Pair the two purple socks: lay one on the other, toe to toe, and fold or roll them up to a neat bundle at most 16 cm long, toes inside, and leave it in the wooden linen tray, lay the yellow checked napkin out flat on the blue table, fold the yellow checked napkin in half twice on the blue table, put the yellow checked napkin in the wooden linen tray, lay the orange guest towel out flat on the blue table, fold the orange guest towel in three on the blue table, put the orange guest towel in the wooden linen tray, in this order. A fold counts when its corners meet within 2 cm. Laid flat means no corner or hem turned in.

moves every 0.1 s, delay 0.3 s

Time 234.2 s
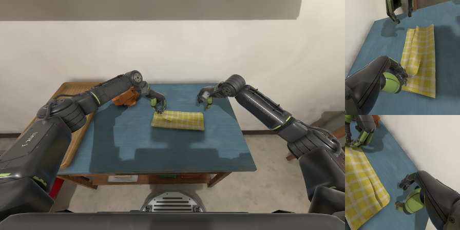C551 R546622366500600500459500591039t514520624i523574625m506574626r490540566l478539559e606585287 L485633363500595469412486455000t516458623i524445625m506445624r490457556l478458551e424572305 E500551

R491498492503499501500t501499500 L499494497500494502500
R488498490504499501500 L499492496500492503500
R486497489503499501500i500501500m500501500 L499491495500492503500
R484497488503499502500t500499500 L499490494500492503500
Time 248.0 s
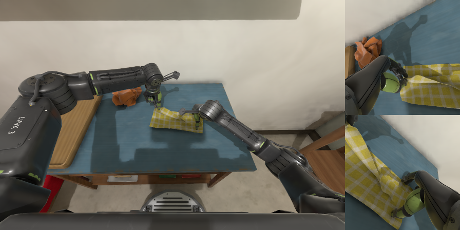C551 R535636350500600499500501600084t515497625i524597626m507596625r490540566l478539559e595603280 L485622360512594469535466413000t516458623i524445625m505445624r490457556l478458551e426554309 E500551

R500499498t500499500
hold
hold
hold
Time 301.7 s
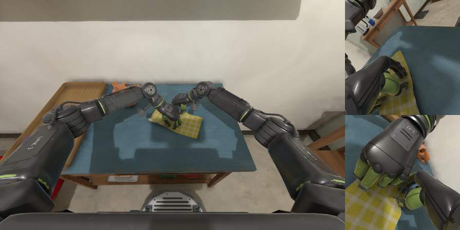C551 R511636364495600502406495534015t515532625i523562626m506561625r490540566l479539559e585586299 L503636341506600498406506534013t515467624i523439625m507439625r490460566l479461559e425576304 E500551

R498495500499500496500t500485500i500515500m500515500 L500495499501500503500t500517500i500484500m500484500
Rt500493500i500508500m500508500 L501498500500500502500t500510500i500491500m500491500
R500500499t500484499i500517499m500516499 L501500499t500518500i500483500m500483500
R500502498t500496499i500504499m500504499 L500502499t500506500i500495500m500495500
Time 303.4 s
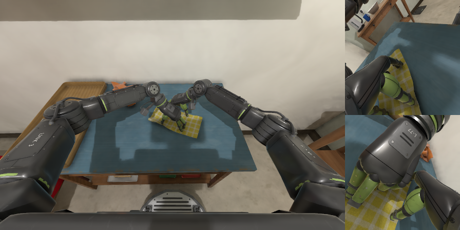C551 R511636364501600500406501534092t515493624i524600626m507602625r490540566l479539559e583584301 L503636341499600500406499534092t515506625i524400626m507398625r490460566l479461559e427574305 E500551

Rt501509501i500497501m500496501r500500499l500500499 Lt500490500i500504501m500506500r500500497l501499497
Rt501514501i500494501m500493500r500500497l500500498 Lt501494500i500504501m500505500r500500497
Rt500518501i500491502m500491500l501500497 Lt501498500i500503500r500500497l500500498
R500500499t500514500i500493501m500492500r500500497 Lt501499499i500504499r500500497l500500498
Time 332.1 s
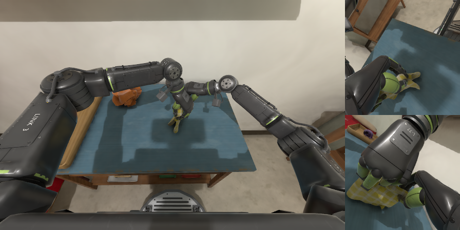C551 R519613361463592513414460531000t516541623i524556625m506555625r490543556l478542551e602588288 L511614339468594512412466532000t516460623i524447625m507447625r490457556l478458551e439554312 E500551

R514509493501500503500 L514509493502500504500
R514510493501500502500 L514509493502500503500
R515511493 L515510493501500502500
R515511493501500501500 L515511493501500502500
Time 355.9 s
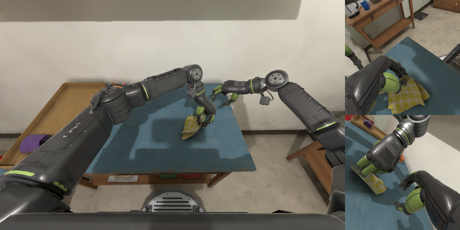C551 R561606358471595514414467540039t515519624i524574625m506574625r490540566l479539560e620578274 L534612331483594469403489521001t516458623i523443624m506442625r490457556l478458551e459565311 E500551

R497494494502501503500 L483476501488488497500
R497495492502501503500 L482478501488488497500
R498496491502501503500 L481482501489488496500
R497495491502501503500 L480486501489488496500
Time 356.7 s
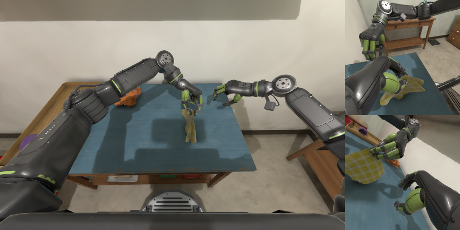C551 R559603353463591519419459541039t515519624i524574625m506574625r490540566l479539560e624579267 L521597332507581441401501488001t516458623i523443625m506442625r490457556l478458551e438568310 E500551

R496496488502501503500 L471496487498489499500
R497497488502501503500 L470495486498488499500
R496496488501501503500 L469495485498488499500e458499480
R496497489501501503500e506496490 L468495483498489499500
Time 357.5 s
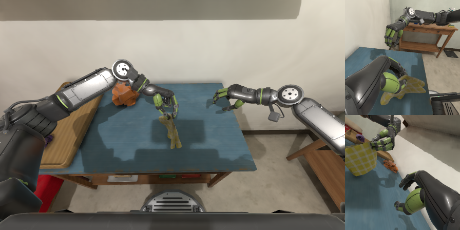C551 R557600344456587524424450541039t515519624i524574625m506574625r490540566l479539560e630576258 L498593321530577444411502455001t515458622i523443625m506442625r490457556l478458551e402570294 E500551

R497498492502500503500 L475497484498489499500
R498498493502501503500 L477498486498489499500m500509496
R499498493501501503500 L480498488498489499500
R499499495501501502500 L484498490498490500500
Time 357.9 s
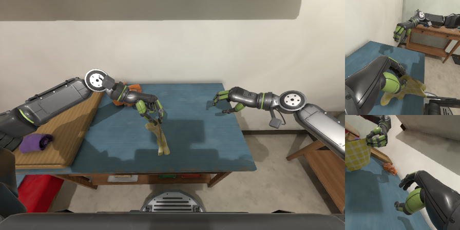C551 R555600341453584526427446541039t515519624i524574625m506574625r490540566l479539560e631576254 L487592315540575447420501440001t515458622i523443625m506442625r490457556l478458551e388568280 E500551

R499499497501500501500 L491499494498494500500
hold
hold
L501499500500500500500
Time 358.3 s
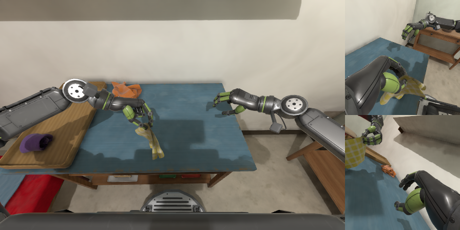C551 R555599339451582528429443541039t515519624i524574625m506574625r490540566l479539560e632576252 L481592311548573452429500430001t515458622i523443625m507442625r490457556l478458551e381565271 E500551

L500499499
hold
hold
hold
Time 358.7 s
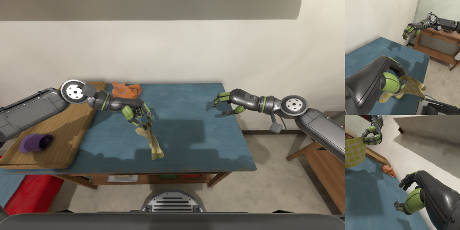C551 R555600339451582528429443541039t515519624i524574625m506574625r490540566l479539560e632576252 L481592311548573451429500429001t515458622i523443625m507442625r490457556l478458551e381565270 E500551

hold
hold
hold
hold
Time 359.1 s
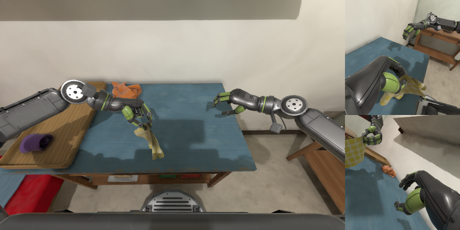C551 R555599339451582528429443541039t515519624i524574625m506574625r490540566l479539560e632576252 L481592311548573451429500429001t515458622i523443625m507442625r490457556l478458551e381565270 E500551

hold
hold
hold
hold
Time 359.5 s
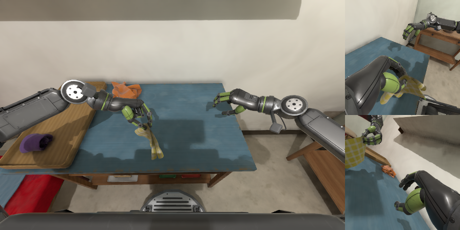C551 R555599339451582528429443541039t515519624i524574625m506574625r490540566l479539560e632576252 L481592311548573451429500429001t515458622i523443625m507442625r490457556l478458551e381565270 E500551

hold
hold
hold
hold
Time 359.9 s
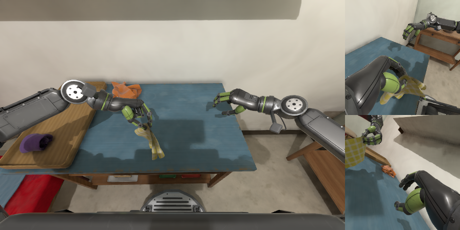C551 R555599339451582528429443541039t515519624i524574625m506574625r490540566l479539560e632576252 L481592311548573451429500429001t515458622i523443625m507442625r490457556l478458551e381565270 E500551

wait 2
L500500500
L503502502499500501500
L506506505498500502500
L508508508498500503500
L509510510498500503500
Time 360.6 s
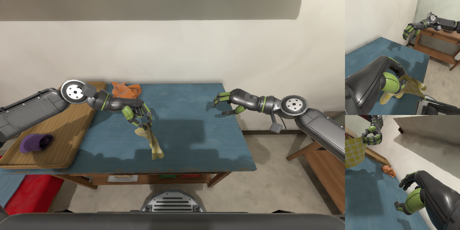C551 R555599339451582528429443541039t515519624i524574625m506574625r490540566l479539560e632576252 L481592312548573451429499429001t515458622i523443625m507442625r490457556l478458551e382566271 E500551

L511511510498500503500
L512512510497499503500e512503516
L512512511497499503500
L512514512497500504500
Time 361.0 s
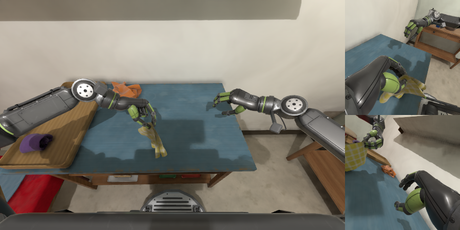C551 R555599339451582528429443541039t515519624i524574625m506574625r490540566l479539560e632576252 L485597316545573448429493430001t515458622i523443625m507442625r490457556l478458551e386568278 E500551

L513516512496500504500
L515516513496500504500
L515517515497500504500
L515517515497500504500
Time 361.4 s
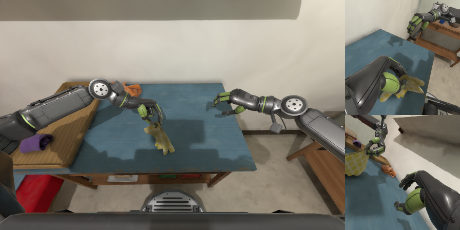C551 R555599339451582528429443541039t515519624i524574625m506574625r490540566l479539560e632576252 L490602320541572445430487430001t515458622i523443625m507442625r490457556l478458551e393570285 E500551

L515517515497500504500
L516518515496500504500
L516519515496499504500
L516519515497499504500
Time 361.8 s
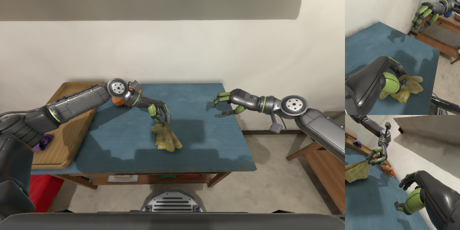C551 R555600339451582528429443541039t515519624i524574625m506574625r490540566l479539560e632576252 L497611328537571440431477431001t515458622i523443625m507442625r490457556l478458551e402573293 E500551

L515517515497500505500
L514515514496500505500
L513514513497500504500
L512514512497500503500e525500510
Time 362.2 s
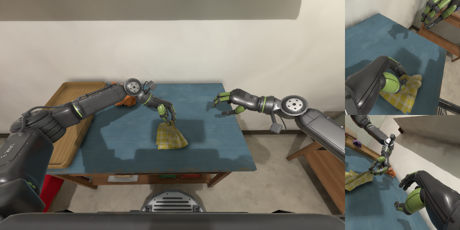C551 R555600339451582528429443541039t515519624i524574625m506574625r490540566l479539560e632576252 L503619333533569436433470433001t515458622i523443625m507442625r490457556l478458551e414576300 E500551

L512512511497500503500
L512511511498499503500
L511511510498500502500
L509510509498500502500
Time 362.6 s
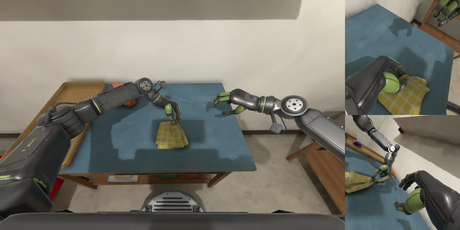C551 R555600339451582528429443541039t515519624i524574625m506574625r490540566l479539560e632576251 L510626340528567431434461435001t515458622i523443625m507442625r490457556l478458551e426577304 E500551

L508508508498500503500
L506505506498500503500
L503502503
hold
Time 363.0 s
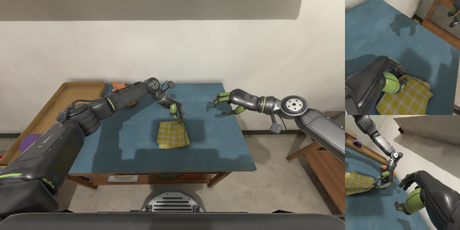C551 R555600339451582528429443541039t515519624i524574625m506574625r490540566l479539560e632576251 L513630344526566429436457436001t515458622i523443625m507442625r490457556l478458551e436577307 E500551

hold
hold
Lt502486494
hold
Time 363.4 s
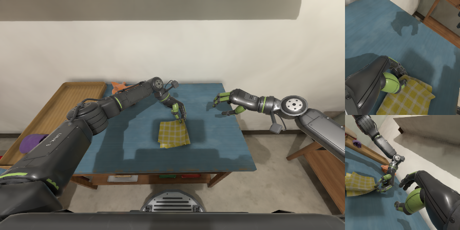C551 R555600339450582528429443541039t515519624i524574625m506574625r490540566l479539560e632576251 L515631345525565428437455437001t515458622i523443625m507442625r490457556l478458551e439577307 E500551

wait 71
R494501495499497497500
R488504492498495494500t500501500
R484505489497493493500
R482506487497493493500
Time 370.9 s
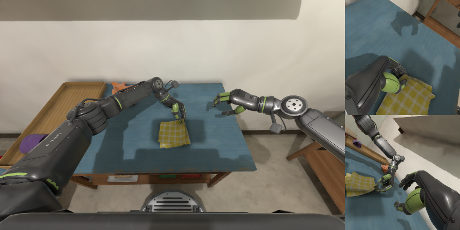C551 R554600338451583527427444540039t515519624i524574625m506574625r490540566l479539560e632576252 L515631345525565428437455437001t515458622i523443625m507442625r490457556l478458551e439577307 E500551

R480507486498493493500t500505500i500498500m500498500r500500499l500500499
R479507485498493493500t500499500i500501500m500501500r499500500l500501500
R478508485497493492500t500504500i500498500m500498500r500500499
R478509485497493492500t500498500i500499500m500499500r500500501l500500501
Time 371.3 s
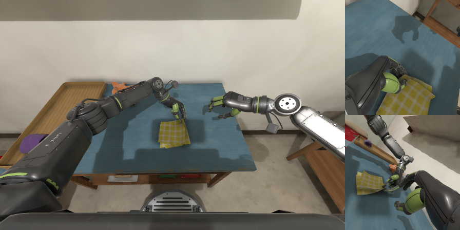C551 R548603334457588520419453535038t515520624i524574625m506574625r490540566l479539560e630576256 L515631345525565428437455437001t515458622i523443625m507442625r490457556l478458551e439577307 E500551

R478509486497493493500t500499500m500499500
R479509487497493493500t500499500i500501500
R480509488497493493500i500500501
R482509490498494493500
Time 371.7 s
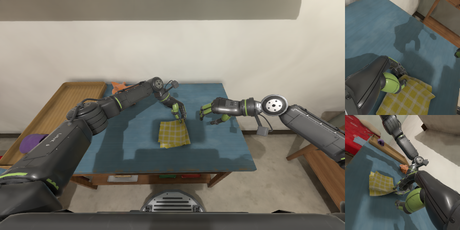C551 R538608327467594511410465527036t515522624i524572625m506572625r490540566l478539560e627579263 L515631345525565428437455437001t515458622i523443625m507442625r490457556l478458551e439577307 E500551

R483509492499495494500i500499500
R484510493499496496500
R485511494499497497500
R485512494500497497500
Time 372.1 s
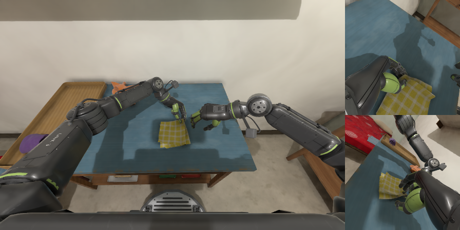C551 R532612323475597506406474520036t515522624i524573626m506572625r490540566l478539560e622582269 L515631345525565428437455437001t515458622i523443625m507442625r490457556l478458551e439577307 E500551

R485511494500497497500
R486511495500497497500
R488511496500497497500e491504510
R488510495499496497500
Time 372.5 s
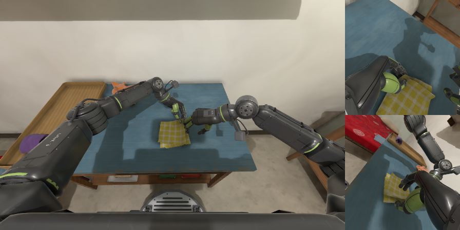C551 R525618320480598503403480515035t515522624i524572625m506572625r490540566l478539560e618585273 L515631345525565428437455437001t515458622i523443625m507442625r490457556l478458551e439577307 E500551

R490508496499496497500
R492506497500497497500
R495503498
R497500499500500499500
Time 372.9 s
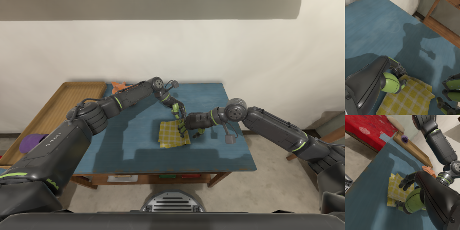C551 R521622318483599501402483510035t515522624i524572625m506572625r490540566l478539560e614587277 L515631345525565428437455437001t515458622i523443625m507442625r490457556l478458551e439577307 E500551

R499499499
hold
hold
hold
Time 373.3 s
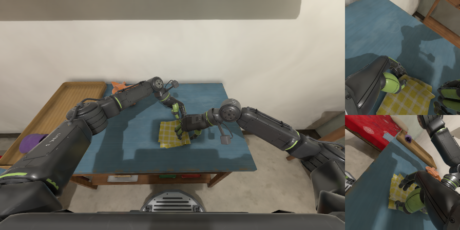C551 R519624318486599501401486509035t515522624i524572625m506572625r490540566l478539560e613588278 L515631345525565428437455437001t515458622i523443625m507442625r490457556l478458551e439577307 E500551

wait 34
R499502499500499500500t500502500i500499500
R498505500t501506499i500497499m500497499r500500498l501500498
R497508500500498499500t500502500i500498500m500499500r500500499l501500499
R496509500t500506499i500497500m500497500r500500498l500500498
R496510500500499499500t499500500i500501500m500500501r500500501l500500501
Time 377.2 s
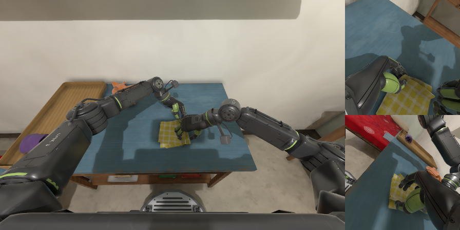C551 R519625318486599501401486508033t515524624i524571625m506572625r490540566l479539560e612588278 L515631345525565428437455437001t515458622i523443625m507442625r490457556l478458551e439577307 E500551

R496510500t500505499i500498499m500497499r500500499l500500499
R497510500501498500500t500499500i500499500m500499500r500500501l500500501
R497509500t501503500i500497500m500498500r500500499l500500499
R497508500500499499500t500499501i500501501m500500501r500500501l500500501
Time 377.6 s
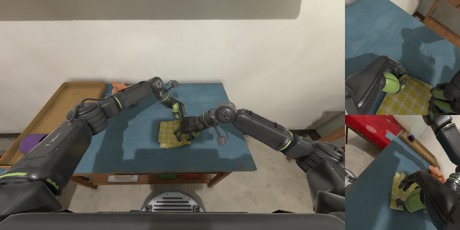C551 R518630319487599500401487506026t515528623i524569625m506569625r490540565l479539559e610590279 L515631345525565428437455437001t515458622i523443625m507442625r490457556l478458551e439577307 E500551

R497506500500499499500t500505500i500499500m500497500r500500499l500500499
R499503500500499501500t500499500m500499500r500500501l500500501
R500500499500500503500t500506499i499495499m500496499r500500499l500500499
R501499499500500504500t500502500i500496500m500496500r500500501l500500501
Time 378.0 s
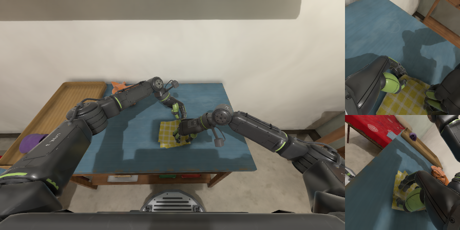C551 R517634319488599500401488504024t515529624i524568625m506568625r490540565l479539559e609592279 L515631345525565428437455437001t515458622i523443625m507442625r490457556l478458551e439577307 E500551

R501499499500500504500t500502501i500491501
R502499499501500506500t500501501i500497501m500496501
R502499499501500508500t500502501i500495500m500496500
R502500499500500511500t500504500i500493499m500495500
